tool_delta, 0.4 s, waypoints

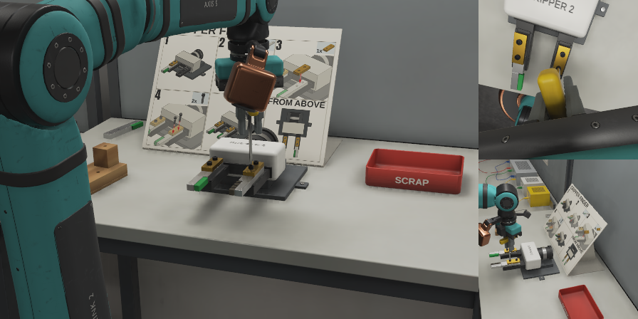R 12 381 1237, 0 100 0, 99 0 17, 17. Base. Camera 536, -1 34 94, 100 2 0

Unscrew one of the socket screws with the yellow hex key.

R500500506501500542483 B500500500
